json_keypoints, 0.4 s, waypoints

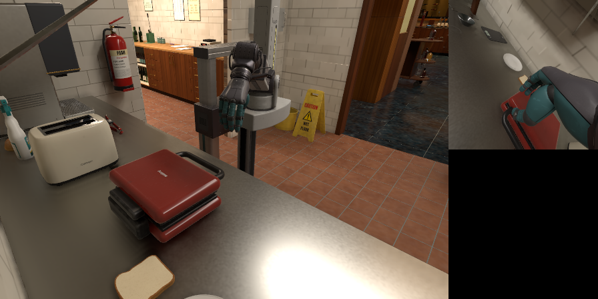R 378 -550 1178, 4 -13 -99, 46 -88 13, 40, tips 15 20 122, 21 75 123, 4 75 123, -12 75 120, -27 77 107. Camera 853 -1087 1480, -62 63 -47, 71 70 -1
{"arm": {"points": [373.3, -534.2, 1296.6, 364.4, -523.5, 1173.7, 392.1, -576.1, 1181.8], "thumb": [15.2, 19.7, 122.2], "index": [21.1, 74.7, 123.1], "middle": [4.0, 74.6, 123.0], "ring": [-12.4, 75.3, 119.8], "little": [-27.0, 76.6, 107.3]}}

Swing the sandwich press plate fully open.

{"arm": {"points": [298.1, -553.0, 1160.2, 298.5, -546.1, 1036.7, 298.4, -605.1, 1048.0], "thumb": [15.3, 19.7, 122.2], "index": [21.2, 74.9, 123.1], "middle": [4.0, 74.7, 123.0], "ring": [-12.5, 75.1, 119.8], "little": [-27.1, 77.2, 107.4]}}
